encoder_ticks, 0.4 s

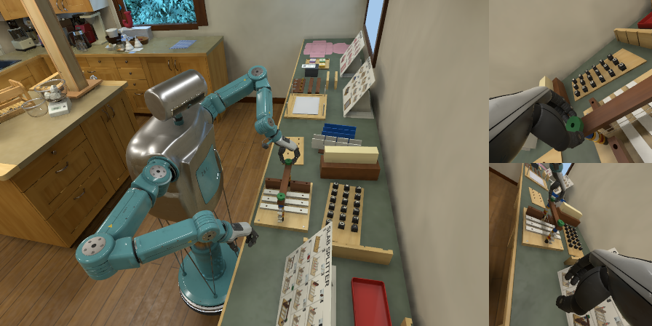R joints 66 95 -62 132 96 -51 -9, 358 -310 1074, 0 0 -100, 71 70 0, 33, tips 15 23 124, 22 70 125, 4 71 125. L joints 118 46 -124 130 53 -73 104, 446 202 1040, -1 0 -100, -98 -20 0, 27, tips 15 -25 124, 21 -68 125, 4 -67 125. Torso joints 367. Base. Camera 582 -832 1893, -25 73 -63, 96 25 -9
2798,3125,1344,3552,3144,1467,1951,33,15,23,124,22,70,125,4,71,125,3394,2574,638,3531,2655,1223,3236,27,15,-25,124,21,-68,125,4,-67,125,367,0,0,2048

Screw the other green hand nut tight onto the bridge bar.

2798,3125,1343,3551,3145,1467,1950,33,15,23,124,22,70,126,4,71,125,3389,2717,639,3498,2720,1510,2705,13,15,-38,121,20,-59,123,5,-64,124,367,0,0,2048
